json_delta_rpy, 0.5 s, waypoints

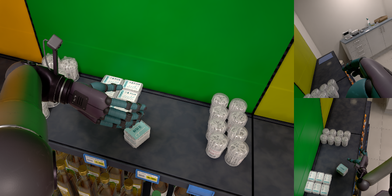R 57 472 283, 62 66 -43, 76 -63 14, 90, tips 15 -6 125, 21 99 126, 4 99 126, -12 100 122, -28 99 105. Camera 197 72 728, -16 67 -72, 96 28 5

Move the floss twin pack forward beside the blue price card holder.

{"arm": {"position": {"x": -30.4, "y": 20.9, "z": -180.7}, "rotation": {"roll": -7.0, "pitch": 10.5, "yaw": 12.5}, "grip": 0.94, "thumb": {"thumb_x": 0.1, "thumb_y": -0.3, "thumb_z": 0.0}, "index": {"index_x": 0.0, "index_y": 0.1, "index_z": 0.0}, "middle": {"middle_x": 0.0, "middle_y": -0.2, "middle_z": 0.0}, "ring": {"ring_x": 0.0, "ring_y": -0.2, "ring_z": 0.0}}}
